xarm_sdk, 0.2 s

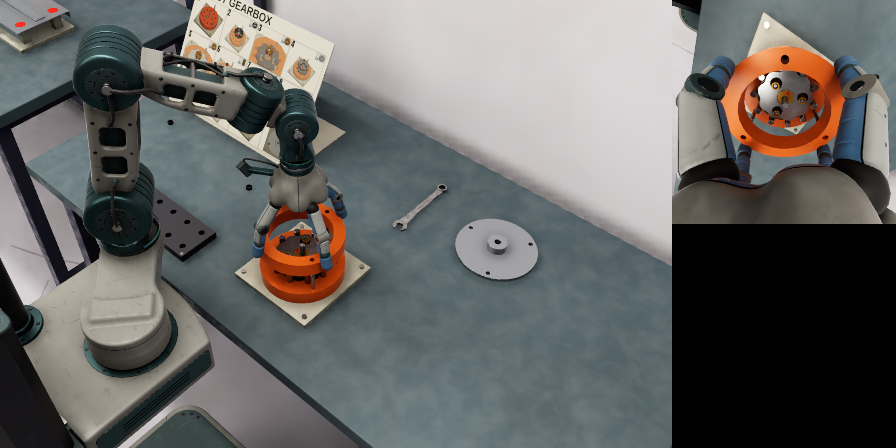R 402 -71 986, 0 0 -100, 97 -25 0, 160, tips 0 -89 158, 90 0 158, 0 91 158, -90 0 159. Base. Camera -242 -740 1966, 52 46 -72, 67 -74 0
arm.set_servo_cartesian([401.9, -71.0, 986.0, -179.7, 0.0, 75.3])
arm.set_gripper_position(850)
arm.move_thumb(0.0, -88.5, 158.0)
arm.move_index(89.8, 0.0, 158.2)
arm.move_middle(0.0, 91.0, 157.7)
arm.move_ring(-90.4, 0.0, 158.8)
base.move(0.0, 0.0, 0.0)

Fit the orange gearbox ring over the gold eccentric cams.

arm.set_servo_cartesian([402.0, -70.9, 982.9, -179.8, 0.0, 75.4])
arm.set_gripper_position(773)
arm.move_thumb(0.0, -62.4, 162.8)
arm.move_index(48.8, 2.0, 164.2)
arm.move_middle(1.0, 48.1, 163.7)
arm.move_ring(-51.4, 2.0, 165.8)
base.move(0.2, 0.0, 0.0)
